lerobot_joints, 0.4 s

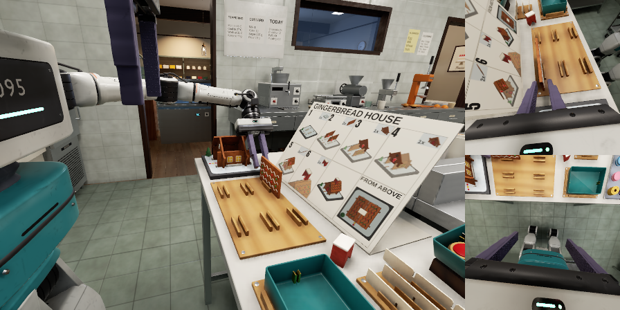R joints 122 5 -73 90 -56 107 -85, 303 36 1173, 0 0 -100, 0 -100 0, 128. L joints 90 47 -100 44 -42 82 -92, 590 328 924, 7 -64 -76, -99 -12 0, 27. Torso joints 338. Camera 382 -320 1193, 15 93 -33, 99 -16 2
{"right_j1.pos": 122.5, "right_j2.pos": 4.9, "right_j3.pos": -73.4, "right_j4.pos": 89.5, "right_j5.pos": -56.2, "right_j6.pos": 106.9, "right_j7.pos": -85.4, "right_grip.pos": 100, "left_j1.pos": 89.8, "left_j2.pos": 47.3, "left_j3.pos": -100.1, "left_j4.pos": 44.4, "left_j5.pos": -42.3, "left_j6.pos": 82.4, "left_j7.pos": -92.1, "left_grip.pos": 21, "t1.pos": 337.8}

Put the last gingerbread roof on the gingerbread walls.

{"right_j1.pos": 122.5, "right_j2.pos": 4.9, "right_j3.pos": -73.4, "right_j4.pos": 89.5, "right_j5.pos": -56.2, "right_j6.pos": 106.9, "right_j7.pos": -85.4, "right_grip.pos": 100, "left_j1.pos": 89.6, "left_j2.pos": 47.3, "left_j3.pos": -100.0, "left_j4.pos": 44.2, "left_j5.pos": -42.3, "left_j6.pos": 82.3, "left_j7.pos": -92.3, "left_grip.pos": 14, "t1.pos": 337.8}
